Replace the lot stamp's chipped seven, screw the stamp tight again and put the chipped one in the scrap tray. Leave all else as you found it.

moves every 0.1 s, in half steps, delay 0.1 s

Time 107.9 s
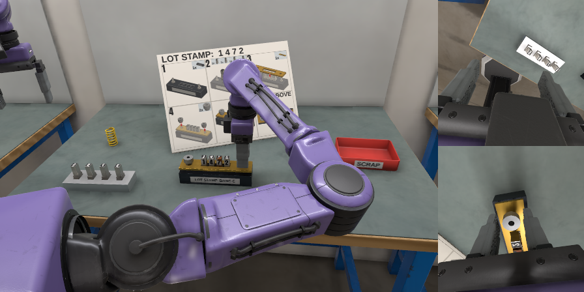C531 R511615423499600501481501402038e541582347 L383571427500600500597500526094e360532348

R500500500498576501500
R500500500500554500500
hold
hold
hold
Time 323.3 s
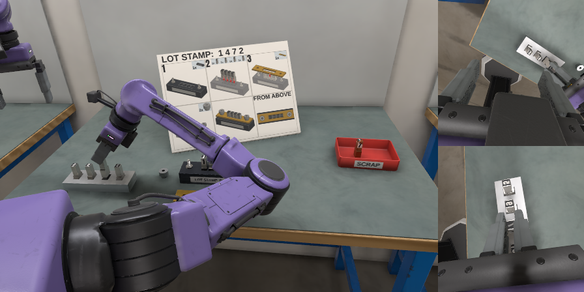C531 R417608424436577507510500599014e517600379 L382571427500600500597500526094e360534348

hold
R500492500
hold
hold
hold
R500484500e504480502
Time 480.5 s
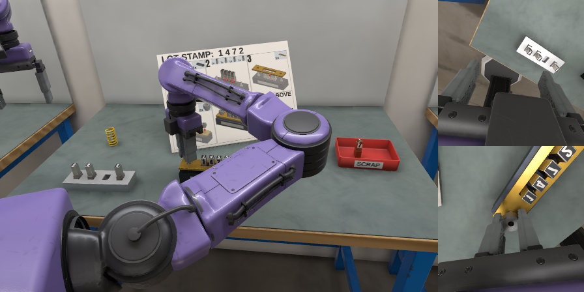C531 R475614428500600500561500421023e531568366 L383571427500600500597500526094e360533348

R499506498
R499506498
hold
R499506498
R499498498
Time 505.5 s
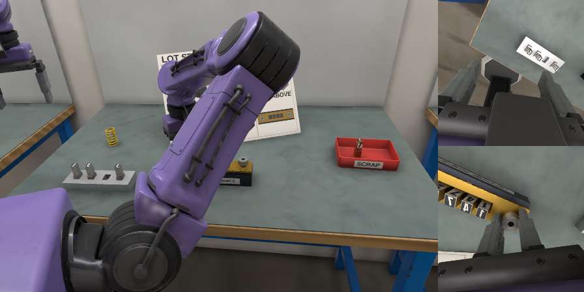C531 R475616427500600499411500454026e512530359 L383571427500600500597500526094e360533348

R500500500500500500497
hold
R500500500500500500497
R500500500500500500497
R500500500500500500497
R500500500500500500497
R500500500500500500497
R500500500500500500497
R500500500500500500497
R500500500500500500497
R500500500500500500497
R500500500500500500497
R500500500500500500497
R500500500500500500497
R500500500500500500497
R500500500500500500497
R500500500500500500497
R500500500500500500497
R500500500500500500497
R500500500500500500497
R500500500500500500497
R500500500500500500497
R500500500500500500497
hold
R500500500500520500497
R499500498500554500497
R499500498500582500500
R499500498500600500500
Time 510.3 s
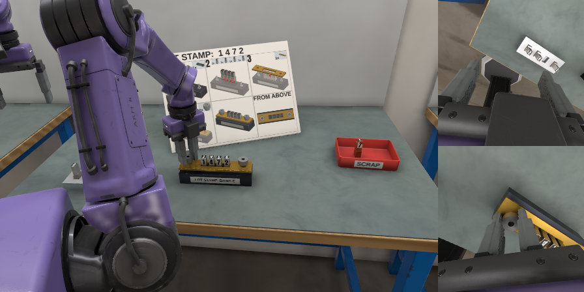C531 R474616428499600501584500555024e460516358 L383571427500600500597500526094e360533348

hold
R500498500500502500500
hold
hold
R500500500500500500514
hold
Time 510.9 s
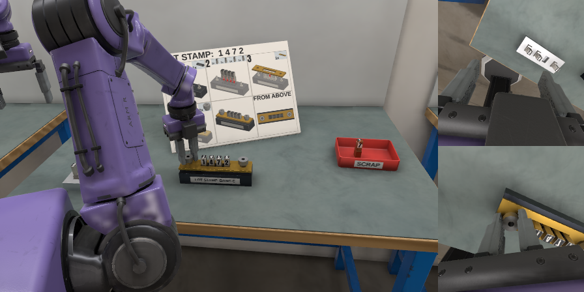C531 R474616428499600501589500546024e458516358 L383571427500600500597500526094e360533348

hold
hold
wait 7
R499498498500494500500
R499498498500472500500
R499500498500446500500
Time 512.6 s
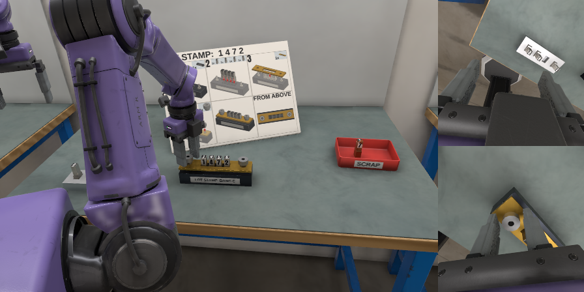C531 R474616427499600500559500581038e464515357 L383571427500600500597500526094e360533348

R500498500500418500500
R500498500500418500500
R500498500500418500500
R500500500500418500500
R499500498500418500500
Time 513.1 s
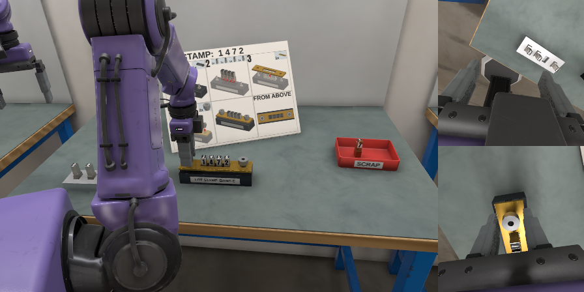C531 R474616427499600500505500600038e473515357 L383571427500600500597500526094e360533348

R500500500500418500500
R500500500500418500500
R500500500500418500500
R499500498500418500500
R500500497500418500500
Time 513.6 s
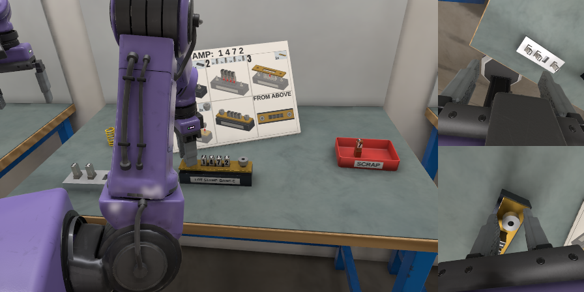C531 R475616427499600499449500586038e482516357 L382571427500600500597500526094e360533348

R502500499500418500500
R500500500500418500500
R500500500500418500500
R500498500500418500500
R500498500500418500500
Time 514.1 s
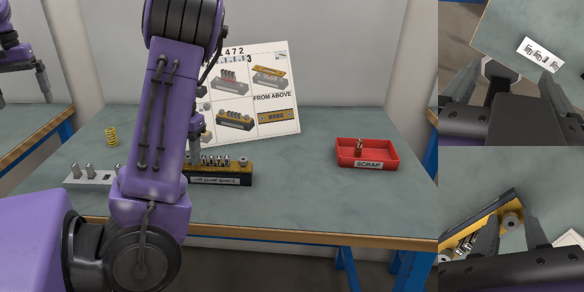C531 R475616427500600499410500544038e490518357 L383571427500600500597500526094e360533348

R498498501500418500500
R500500500500418500500
R500500500500418500500
R500500500500418500500
R500500500500424500500
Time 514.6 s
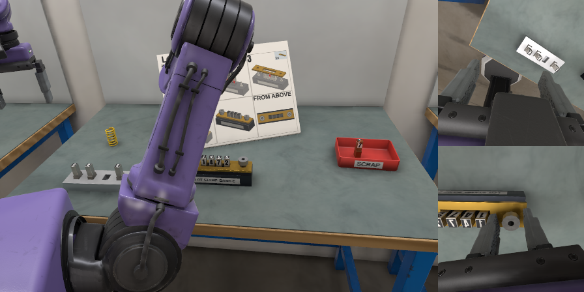C531 R475616427500600499401500487038e499521358 L383571427500600500597500526094e360533348

R500500500500446500500
hold
hold
hold
hold
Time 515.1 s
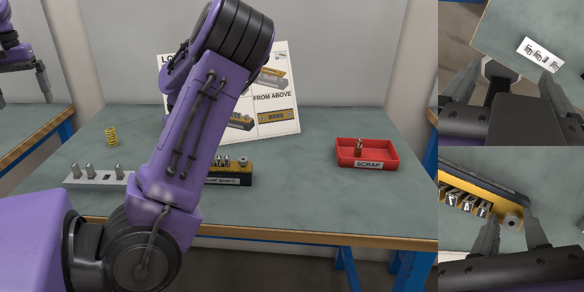C531 R475616427500600499411500454038e504524358 L383571427500600500597500526094e360533348

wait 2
R499500498500500500497
R499500498500500500497
R499500498500500500497
R500500500
R500500500500500500497
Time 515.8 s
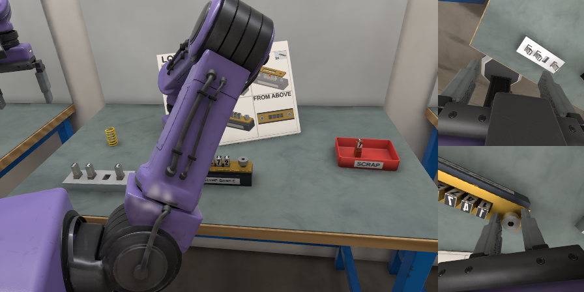C531 R475616427500600499411500454032e504524358 L382571427500600500597500526094e360533348

hold
R500500500500500500497
hold
R500500500500500500497
hold
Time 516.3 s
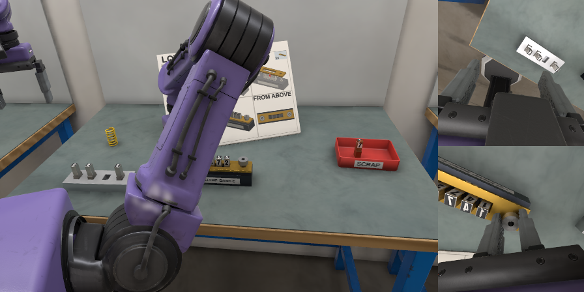C531 R475616427500600499411500454026e504524358 L383571427500600500597500526094e360533348

R500500500500500500497
hold
R500500500500500500497
R500500500500500500497
R500500500500500500497
R500500500500500500497
R500500500500500500497
R500500500500500500497
R500500500500500500497
R500500500500500500497
R500500500500500500497
R500500500500500500497
R500500500500500500497
R500500500500500500497
R500500500500500500497
R500500500500500500497
R500500500500500500497
R500500500500500500497
R500500500500500500497
R500500500500500500497
R500500500500500500497
R500500500500500500497
R500500500500500500497
R500500500500500500497
R500500500500522500497
R500500500500554500497
R500500500500582500497
R500500500500598500500
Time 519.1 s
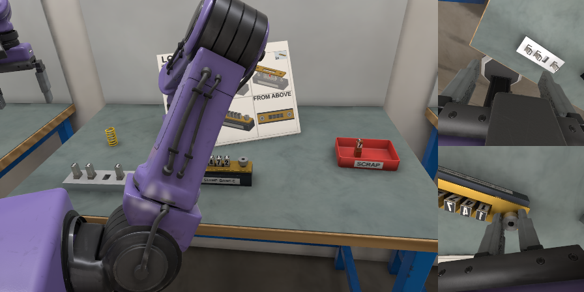C531 R475616427500600499405500468024e502523358 L383571427500600500597500526094e360533348

R500500500500604500500
R499498498500606500500
R499498498500606500500
R499498498500606500500
R500498500500606500500
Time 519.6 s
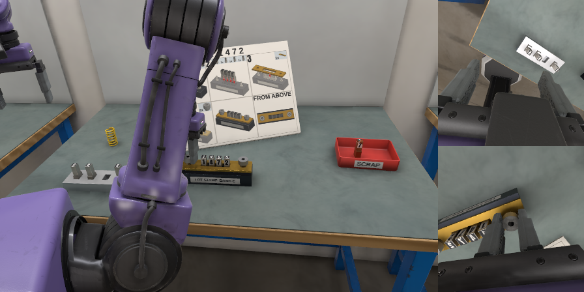C531 R475616427499600499405500533024e490517357 L383571427500600500597500526094e360533348

R500498500500606500500
R500498500500606500500
R500498500500606500500
R500498500500606500500
R500498500499606498500
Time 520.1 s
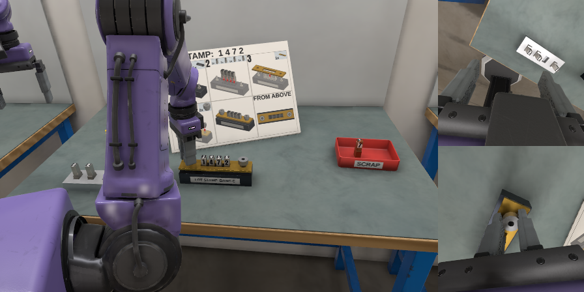C531 R474616427498600500460500592024e477515357 L383571427500600500597500526094e360533348

R500498500499606498500
R500498500499606498500
R500498500500606497500
R499498498500606497500
R499498498500606500500
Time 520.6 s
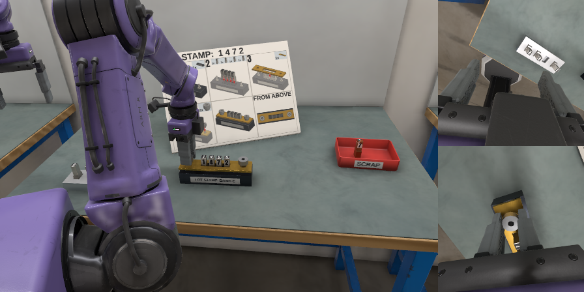C531 R474616427499600500533500594024e464515357 L383571427500600500597500526094e360533348

R499498498500606500500
R499498498500606500500
R499498498500586500500
hold
hold
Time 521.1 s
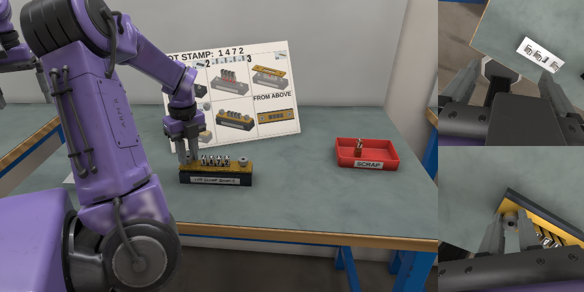C531 R474616428499600501586500551024e454518358 L383571427500600500597500526094e360533348

hold
R499498498499502498500
hold
hold
R499498498500500500500
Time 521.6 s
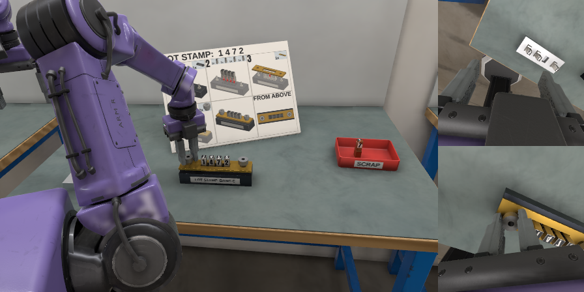C531 R474616428499600501589500546024e452518358 L383571427500600500597500526094e360533348

R499498498500500500514
hold
hold
R500500500
hold
hold
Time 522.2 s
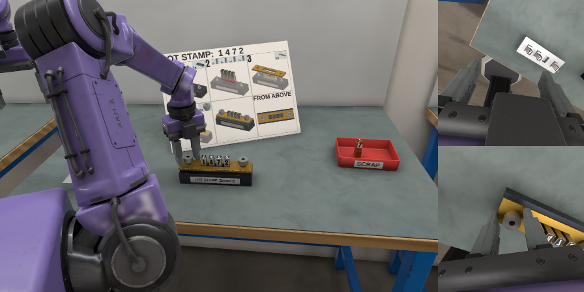C531 R474616427499600501589500546038e452518358 L382571427500600500597500526094e360533348

hold
hold
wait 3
R500500500500494500500
R500500500500472500500
R500500500500446500500
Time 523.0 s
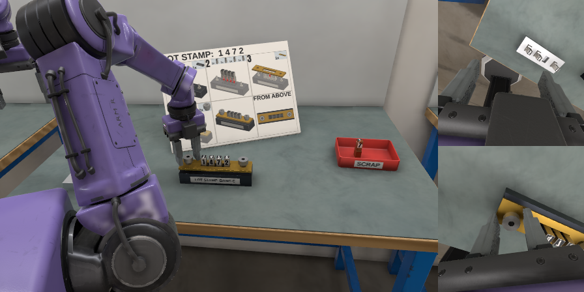C531 R474616428499600501588500548038e452518358 L382571427500600500597500526094e360533348

R500500500500428500500
R502500499500420500500
R500500500500418500500
R500498500500418500500
R500498500500418500500
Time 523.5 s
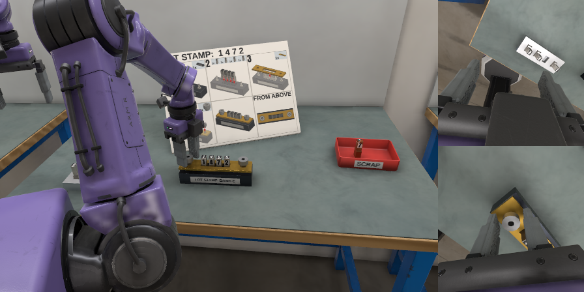C531 R474616427499600500554500584038e458517358 L383571427500600500597500526094e360533348

R500500500500418500500
R500500500500418500500
R500500500500418500500
R500498500500418500500
R500500500500418500500
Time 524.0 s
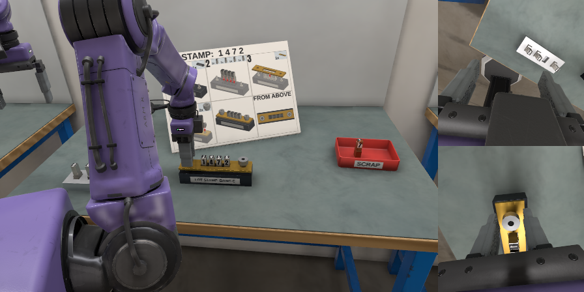C531 R474616427499600500499500600038e466515357 L383571427500600500597500526094e360533348

R500500500500418500500
R500500500501418502500
R502498499500418500500
R500500497500418500500
R500500497500418500500
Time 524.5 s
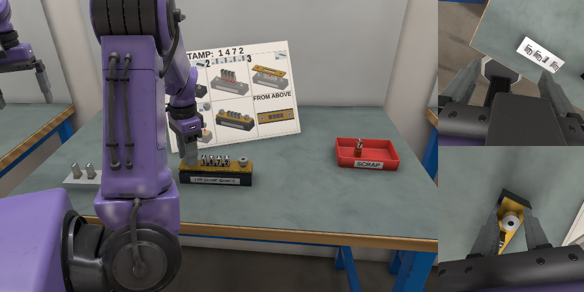C531 R475616427499600500444500583038e475515357 L383571427500600500597500526094e360533348

R499500498500418500500
R500500500500418500500
R498500501500418500500
R498500501500418500500
R500498500500418500500
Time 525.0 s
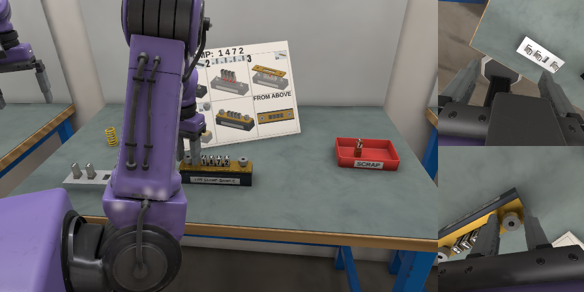C531 R475616427500600499408500539038e484516357 L383571427500600500597500526094e360533348

R500498500500418500500
R500498500500418500500
R500500500500418500500
R500500500500418500500
R500500500502424499500
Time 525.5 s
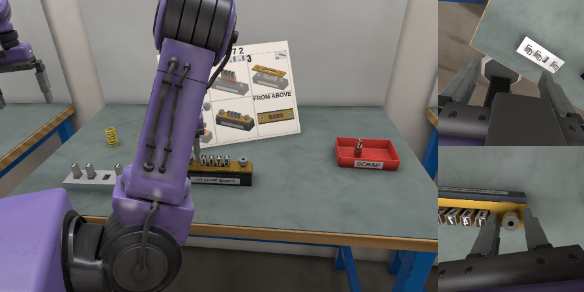C531 R475616427500600499402500482038e493518357 L383571427500600500597500526094e360533348

R500500500502446499500
hold
R500500500500490500500
hold
hold
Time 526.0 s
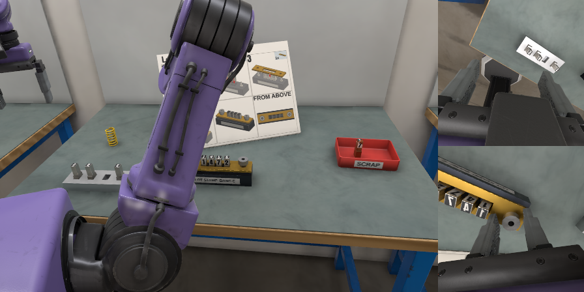C531 R475616427501600500411500454038e498521358 L382571427500600500597500526094e360533348

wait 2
R500500500500500500497
R499500498500500500497
R500500500500500500497
hold
R500500500500500500497
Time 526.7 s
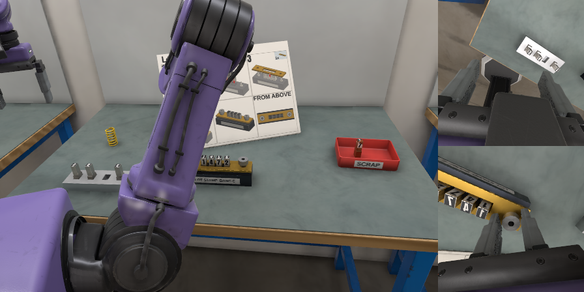C531 R475616427500600500411500454032e498521358 L383571427500600500597500526094e360533348

hold
R499500498500500500497
hold
R500498500500500500497
hold
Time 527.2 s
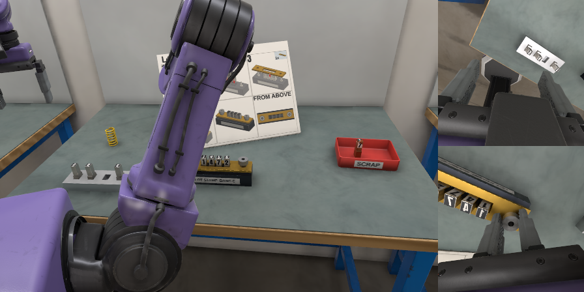C531 R475616427500600500411500454026e498521358 L383571427500600500597500526094e360533348

R500498500500500500497
hold
R500498500500500500497
R500498500500500500497
R500498500500500500497
R500498500500500500497
R500498500500500500497
R500498500500500500497
R500498500500500500497
R500498500500500500497
R500498500500500500497
R500498500500500500497
R500498500500500500497
R500498500500500500497
R500498500500500500497
R500498500500500500497
R500498500500500500497
R500498500500500500497
R500498500500500500497
R500498500500500500497
R500498500500500500497
R500498500500500500497
hold
R500498500500500500497
R500498500500520500497
R500498500500554500497
R500498500500584500500
R499498498500600500500
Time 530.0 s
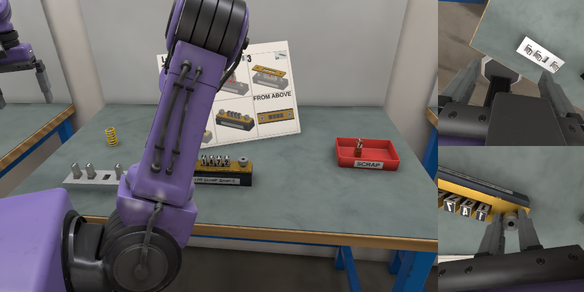C531 R475616427500600499405500468024e496520358 L383571427500600500597500526094e360533348

R499498498500604500500
R499498498500606500500
R499498498500606500500
R499498498500606500500
R499498498500606500500
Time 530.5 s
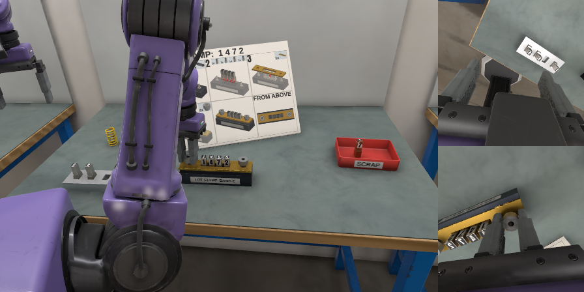C531 R475616427499600499408499540024e484516357 L383571427500600500597500526094e360533348

R499498498500606500500
R499498498499606498500
R499498498499606498500
R499498498499606498500
R500498500500606500500
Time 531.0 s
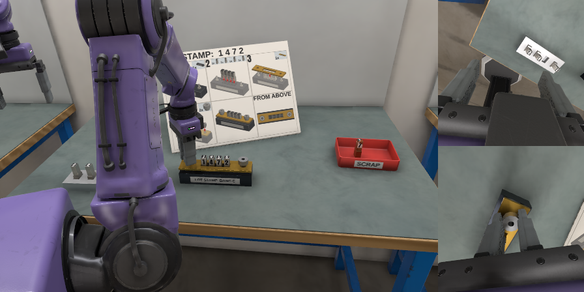C531 R474616427499600500460500592024e471515357 L383571427500600500597500526094e360533348

R500498500500606500500
R500498500500606500500
R500498500499606498500
R500498500499606498500
R500498500499606498500
